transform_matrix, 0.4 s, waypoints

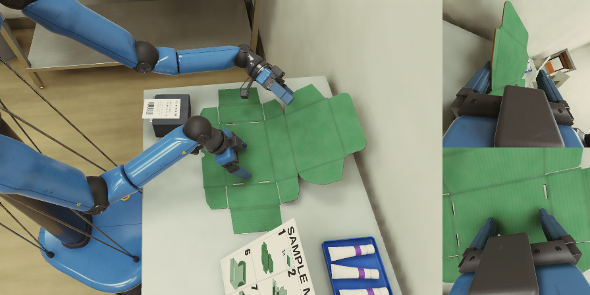R 599 -54 901, 58 0 -82, 1 -100 0, 94. L 765 93 987, 60 -80 -10, -49 -46 74, 94. Base. Camera 482 -560 1827, 5 51 -86, 100 -9 0
right matrix: 0.816 0.007 0.578 0.599 0.006 -1.000 0.004 -0.054 0.578 0.000 -0.816 0.901; gripper: 0.094
left matrix: 0.636 -0.490 0.596 0.765 0.391 -0.462 -0.796 0.093 0.666 0.739 -0.102 0.987; gripper: 0.094
base: 0.000 0.000 0.000

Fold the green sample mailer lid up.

right matrix: 0.824 0.015 0.566 0.599 0.012 -1.000 0.009 -0.054 0.566 -0.001 -0.824 0.890
left matrix: 0.596 -0.601 0.533 0.749 0.285 -0.462 -0.840 0.094 0.751 0.652 -0.104 0.998
